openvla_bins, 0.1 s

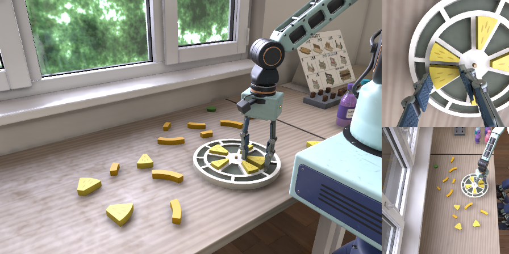R 184 77 827, 0 91 42, -87 -21 46, 53. Base. Camera 466, 0 -91 -42

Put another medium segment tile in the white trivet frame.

128 129 128 128 128 128 86 128 128 128
